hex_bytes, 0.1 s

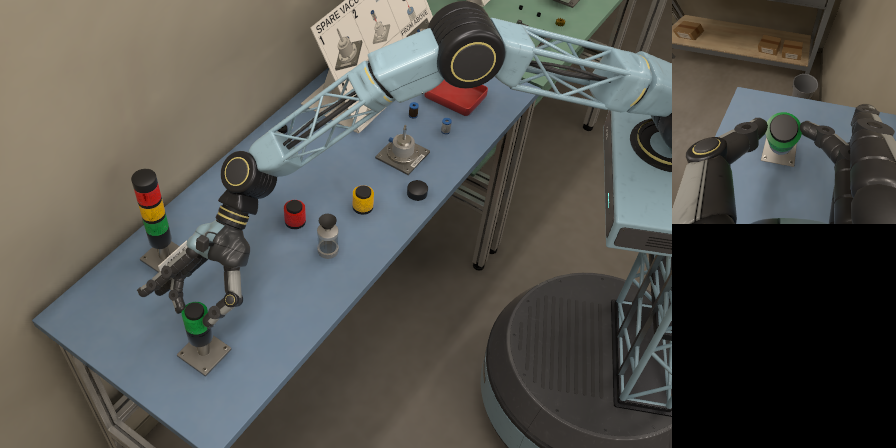R -270 1287 868, -38 65 -66, -88 -2 48, 42, tips 0 -34 175, 30 101 174, 0 31 178, -30 101 174. Camera 1441, 0 77 64, 100 0 0

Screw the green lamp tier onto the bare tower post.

80080080074E8068A3D1D800800800800800800800800800800800800
